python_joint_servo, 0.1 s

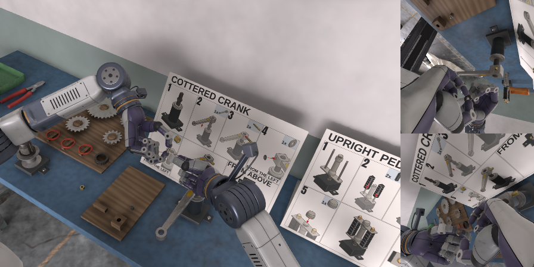R joints 55 36 -52 115 67 -51 133, 531 45 221, -1 100 0, 68 1 -74, 18, tips 17 24 106, 17 70 108, 6 43 74, -10 40 66, -21 38 58. L joints 67 37 -51 86 125 -89 159, 535 56 225, 2 -100 -2, 58 -1 82, 3, tips 18 -33 107, 18 -57 108, 7 -45 63, -10 -43 56, -22 -42 51. Torso joints 630. Base. Camera 109 -196 775, 66 28 -70, 48 -87 10
right.servo_j([0.967, 0.620, -0.901, 2.010, 1.177, -0.898, 2.328])
right.gripper.move(0.018)
right.move_thumb(0.017, 0.024, 0.106)
right.move_index(0.017, 0.070, 0.108)
right.move_middle(0.006, 0.043, 0.074)
right.move_ring(-0.010, 0.040, 0.066)
right.move_little(-0.021, 0.038, 0.058)
left.servo_j([1.168, 0.652, -0.892, 1.501, 2.177, -1.547, 2.767])
left.gripper.move(0.003)
left.move_thumb(0.018, -0.033, 0.107)
left.move_index(0.018, -0.057, 0.108)
left.move_middle(0.007, -0.045, 0.063)
left.move_ring(-0.010, -0.043, 0.056)
left.move_little(-0.022, -0.042, 0.051)
torso.move(0.630)
base.move(0.000, 0.000, 0.000)

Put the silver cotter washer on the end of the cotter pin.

right.servo_j([0.958, 0.734, -0.869, 2.065, 1.343, -0.940, 2.349])
right.move_thumb(0.016, 0.023, 0.106)
right.move_index(0.017, 0.070, 0.107)
right.move_middle(0.006, 0.044, 0.073)
right.move_little(-0.021, 0.039, 0.059)
left.servo_j([1.120, 0.656, -0.896, 1.473, 2.145, -1.542, 2.661])
left.gripper.move(0.000)
left.move_thumb(0.018, -0.039, 0.104)
left.move_index(0.020, -0.052, 0.104)
left.move_little(-0.021, -0.042, 0.051)
